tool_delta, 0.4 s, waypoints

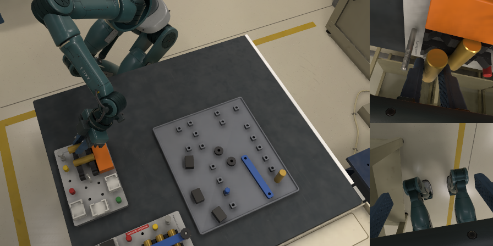R -601 806 889, 0 100 0, -63 0 77, 110. L -290 965 473, -59 77 -26, 40 0 -91, 21. Base. Camera 1034, 4 86 51, 100 -4 0

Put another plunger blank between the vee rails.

R500500500 L506500507500500500479 B500500500
